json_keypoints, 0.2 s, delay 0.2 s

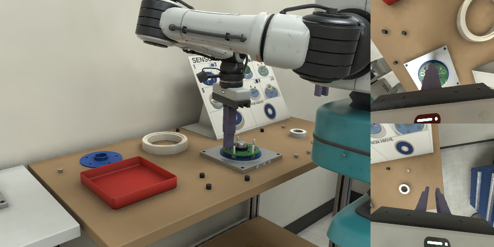R 418 -421 972, 0 0 -100, -29 -96 0, 22. L 412 62 890, 1 0 -100, 96 -26 1, 0. Base. Camera -253 765 1236, 74 -61 -29, -63 -77 0
{"right": {"points": [417.2, -421.4, 1092.5, 423.5, -401.2, 972.5, 411.6, -441.2, 972.4]}, "left": {"points": [410.5, 61.7, 1009.8, 421.2, 59.6, 889.9, 401.9, 64.9, 889.7]}, "base": [0.0, 0.0, 0.000]}

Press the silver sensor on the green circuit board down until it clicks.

{"right": {"points": [418.2, -421.3, 1091.8, 424.3, -401.2, 971.8, 412.3, -441.1, 971.7]}, "left": {"points": [410.4, 62.2, 1004.8, 420.5, 60.2, 884.8, 401.2, 65.5, 884.8]}, "base": [-0.1, 0.0, 0.000]}
